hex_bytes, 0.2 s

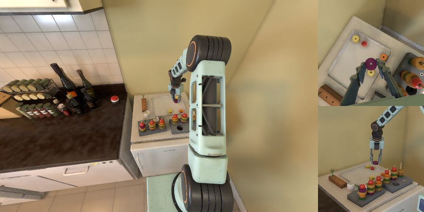R 142 591 651, 16 96 23, 81 1 -59, 38. Base. Camera 718, 0 72 70, 100 0 0

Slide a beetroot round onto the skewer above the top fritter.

7E5A237297EC80782DBF9800800800
